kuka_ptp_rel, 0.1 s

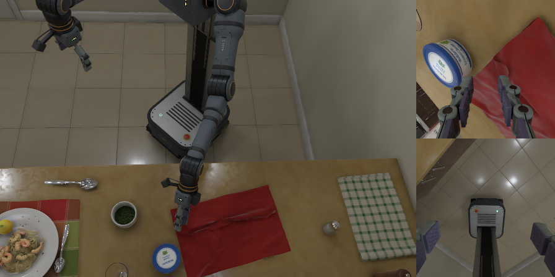R joints 106 -23 11 7 -116 25, 607 27 406, 0 0 -100, 0 -100 0, 106. L joints 45 31 44 14 -54 -99, 695 573 66, 53 33 -78, -81 -6 -58, 32. Torso joints 808. Camera 918 759 1295, -39 -24 -89, -66 75 8

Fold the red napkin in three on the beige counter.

R: PTP_REL {A1 -0.01, A2 -0.01, A3 0.05, A4 -0.01, A5 -0.05, A6 0.02}
L: PTP_REL {A1 -1.14, A2 0.63, A3 2.30, A4 0.54, A5 -1.83, A6 1.55}
L: GRIP(0.0)
